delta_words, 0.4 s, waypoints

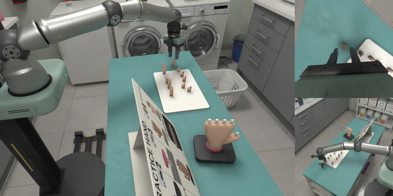R 126 555 1048, 2 100 1, 71 -1 -71, 38. Base. Camera 623, -3 64 77, 100 5 0

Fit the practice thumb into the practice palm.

R right 1 down 39 near 2 cw 2 B500500500
